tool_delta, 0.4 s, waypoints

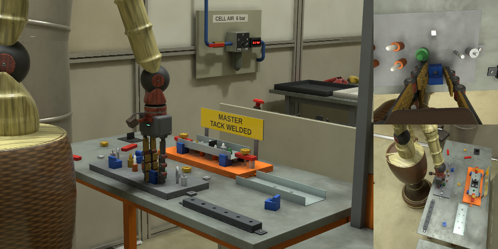R -87 491 1649, 0 100 0, 65 0 -76, 36. Base. Camera 530, 0 20 98, 100 0 0

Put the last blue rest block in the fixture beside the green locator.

R502506446500500501505
